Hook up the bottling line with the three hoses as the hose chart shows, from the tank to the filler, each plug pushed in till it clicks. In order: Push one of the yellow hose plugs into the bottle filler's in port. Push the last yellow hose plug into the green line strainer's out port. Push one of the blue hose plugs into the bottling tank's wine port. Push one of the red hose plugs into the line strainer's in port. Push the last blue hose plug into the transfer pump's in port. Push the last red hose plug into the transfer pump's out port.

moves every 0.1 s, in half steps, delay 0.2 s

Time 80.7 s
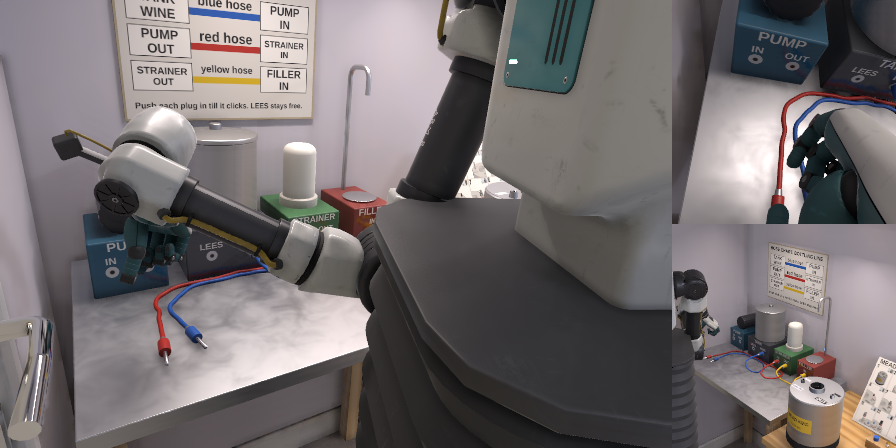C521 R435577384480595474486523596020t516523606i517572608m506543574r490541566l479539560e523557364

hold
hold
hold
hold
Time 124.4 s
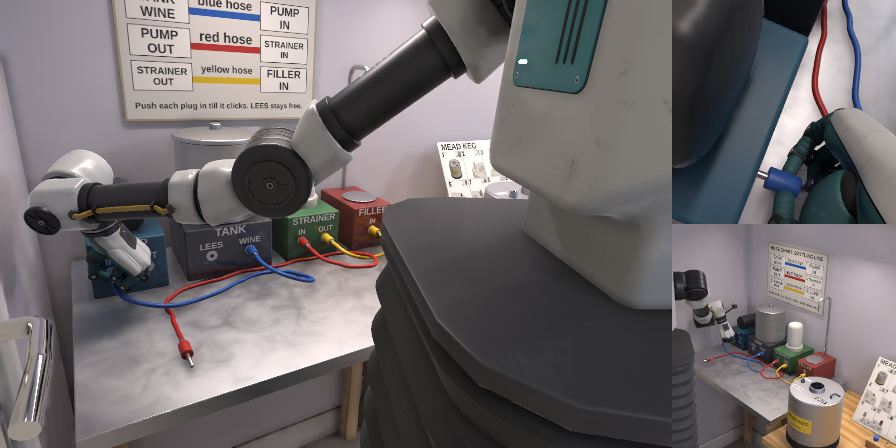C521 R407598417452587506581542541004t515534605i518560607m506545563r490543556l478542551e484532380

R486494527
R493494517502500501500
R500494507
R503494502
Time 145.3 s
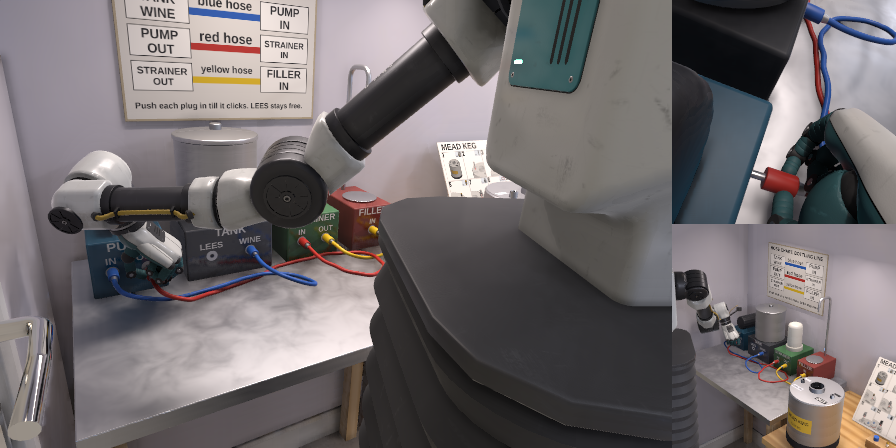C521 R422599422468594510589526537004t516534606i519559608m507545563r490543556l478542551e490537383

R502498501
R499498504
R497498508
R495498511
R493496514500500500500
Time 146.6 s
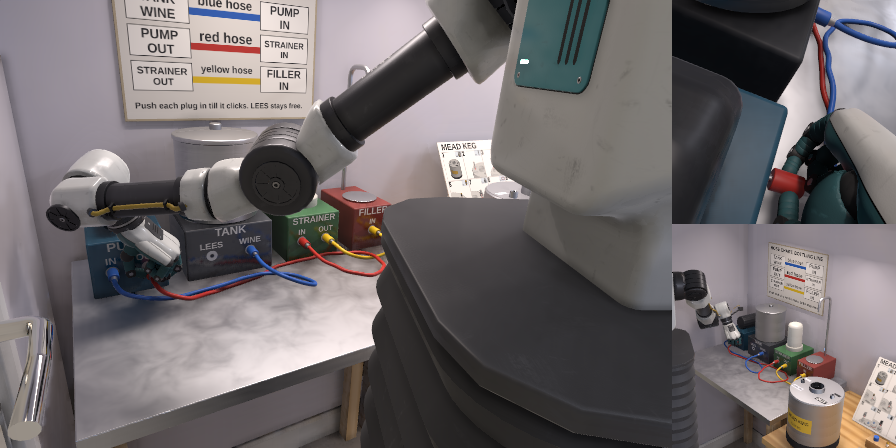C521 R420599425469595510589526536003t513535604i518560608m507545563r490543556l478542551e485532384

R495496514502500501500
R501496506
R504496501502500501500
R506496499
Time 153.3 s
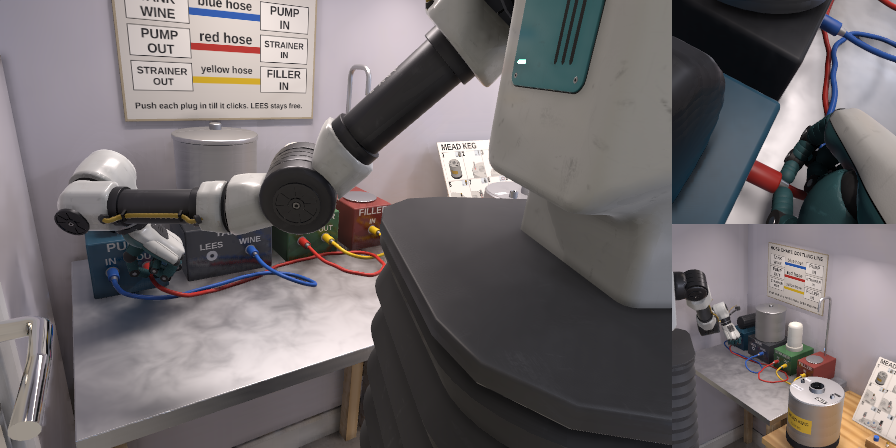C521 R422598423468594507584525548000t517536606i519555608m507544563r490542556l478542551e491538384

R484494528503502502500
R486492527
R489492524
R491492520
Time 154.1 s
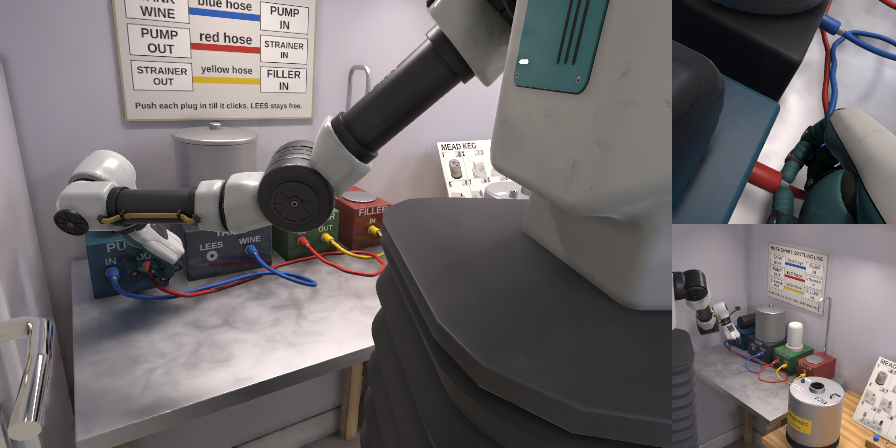C521 R422598423467594508585525547000t517536606i519554608m507545563r490543556l478542551e492539384

hold
R500498500500500500500
hold
hold
hold
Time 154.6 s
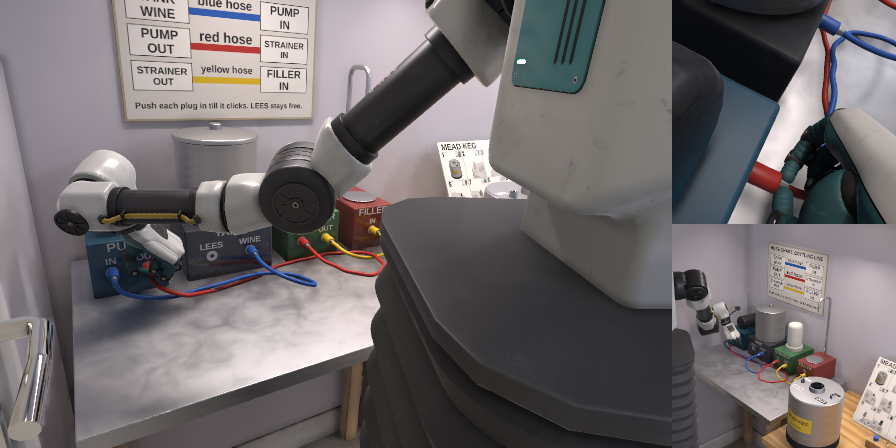C521 R422598423467594508585525547000t517536606i519554608m507545563r490543556l478542551e492539384

R502496497
hold
hold
hold
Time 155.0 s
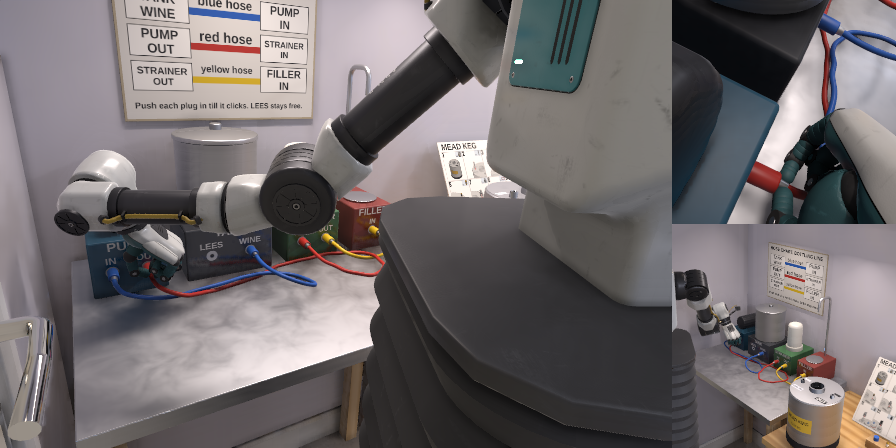C521 R422598423467594508585525547000t517536606i519554608m507545563r490543556l478542551e493539384

hold
R502496497
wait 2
Rr500501500
Rt502517490i503483489m500499501r500500501
Rt501506496i501497495m500499505r500498503l500499501
Rt499491500i498512499m500499508r500498505l500499504
Rt499487501i497517500m499501508r500498508l501498507
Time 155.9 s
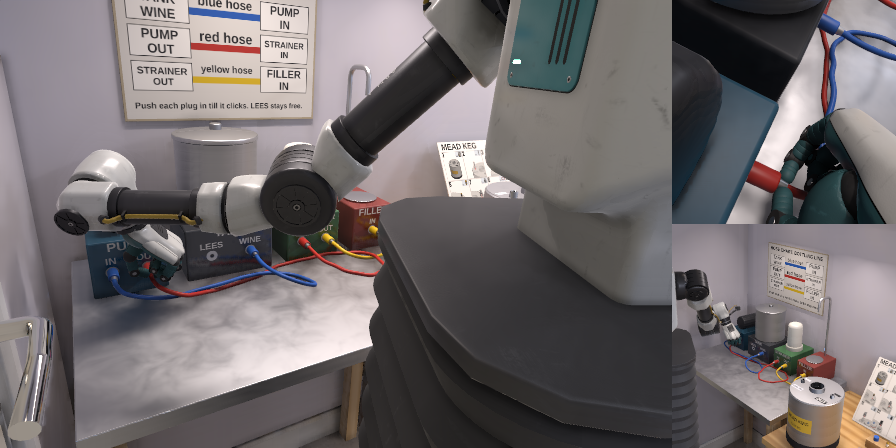C521 R422598423467594507585526547000t517536606i519556607m507544566r490541558l478541552e493539383

Rt499485501i497517500m499500506r500499507
Rt500492500i499508500m500499504
Rt500498500i500501500l500500502
hold
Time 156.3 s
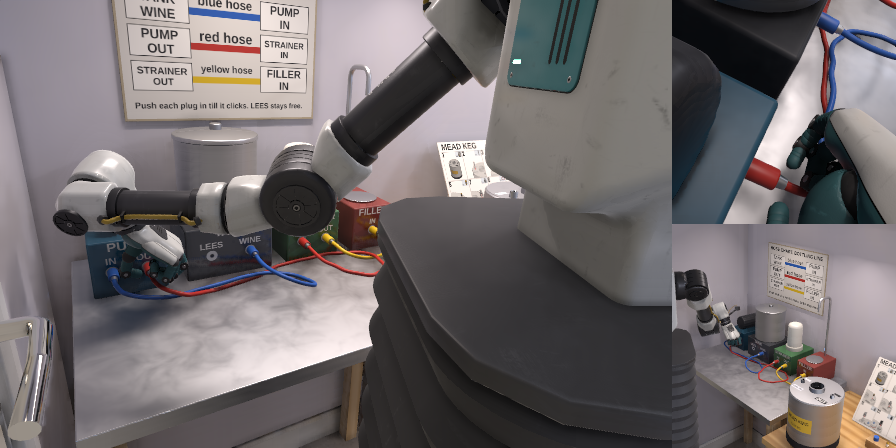C521 R422598422468594507585525547022t516522606i517573607m506544573r490540565l479539558e493539383

R503488502502500501500
R504476505
R505462496502494501500
R506450480501484498500
R502440465501468496500
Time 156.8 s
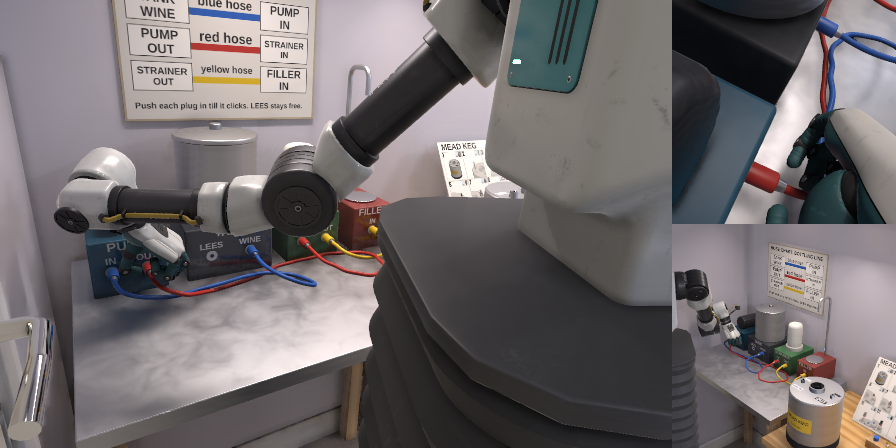C521 R422596423467594508584525547020t517522607i517571608m506543574r490540566l478540559e494540384

R495436458500452493500
R487436452502442494500
R483440447502438497500
R486446442502438501500
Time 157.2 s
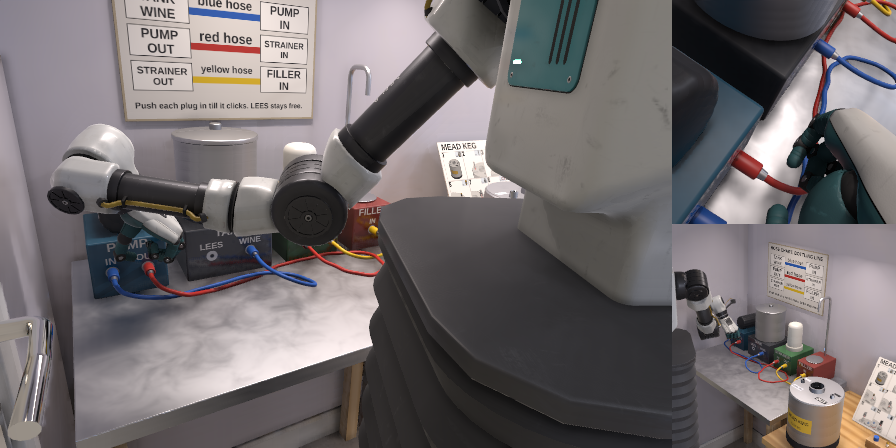C521 R421583415469595499567523570020t517522607i517571608m506543574r490540566l478540559e497543381

R491450438501436506500
R498456438503448507500
R507462440501466506500
R510470449501484503500
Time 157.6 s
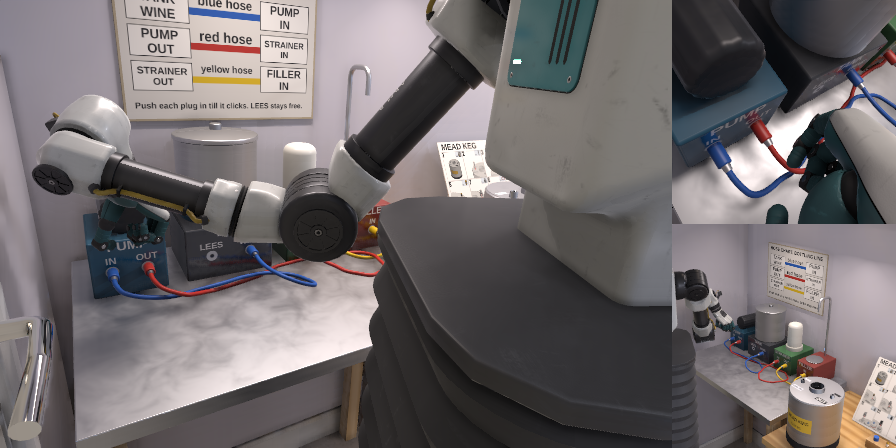C521 R419575405470595488537523590020t517522607i517571608m506543574r490540566l478540559e501547375

R515478464
R512486479
hold
hold
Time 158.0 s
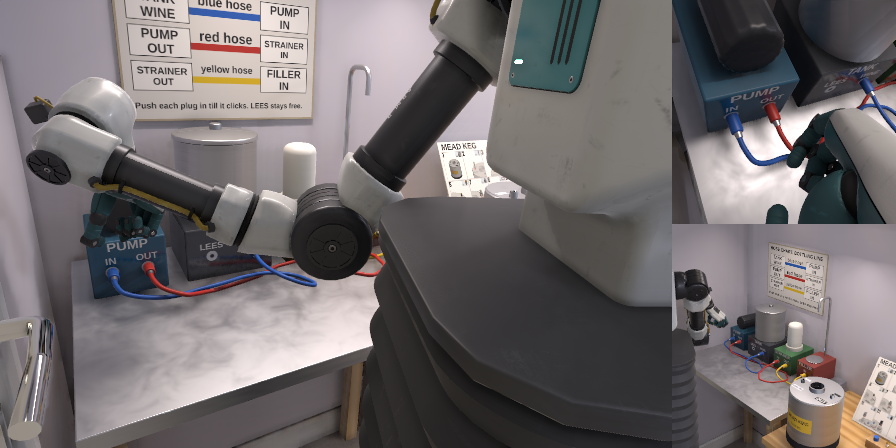C521 R421569396470594486526522594020t517522607i517571608m506543574r490540566l478540559e503548369

hold
hold
hold
hold
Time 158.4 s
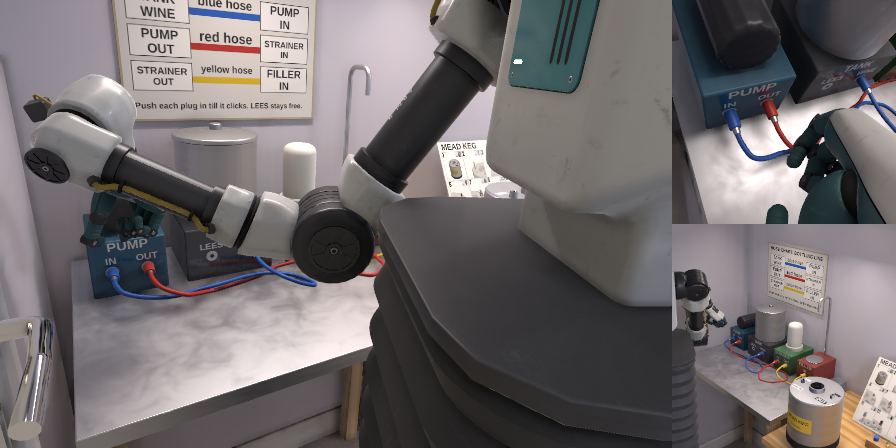C521 R421569396470594486527522594020t517522607i517571608m506543574r490540566l478540559e503548369

hold
hold
hold
hold
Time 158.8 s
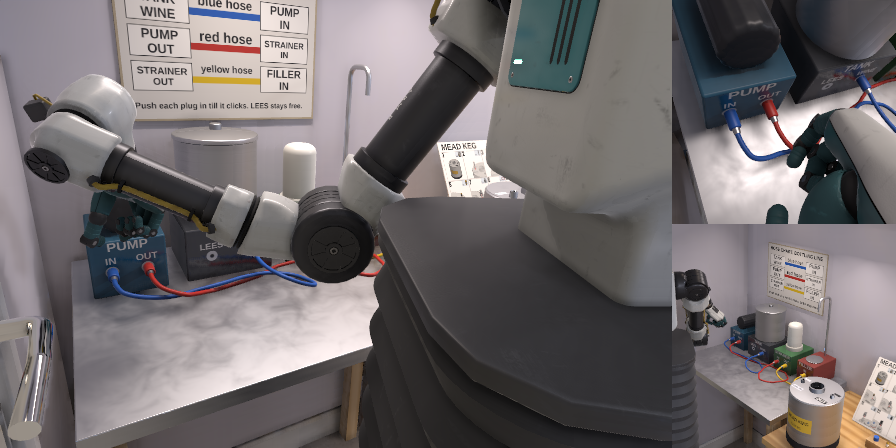C521 R421569396470594486527522594020t517522607i517571608m506543574r490540566l478540559e503548369

hold
hold
hold
hold
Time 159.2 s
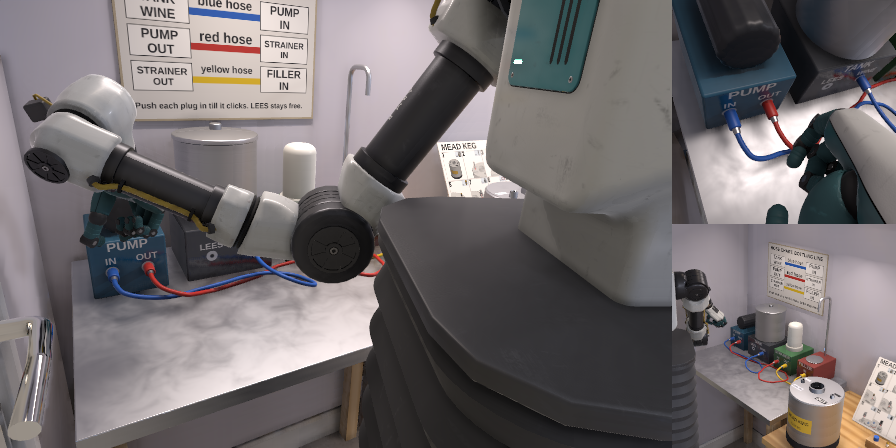C521 R421569396470594486527522594020t517522607i517571608m506543574r490540566l478540559e503548369

done
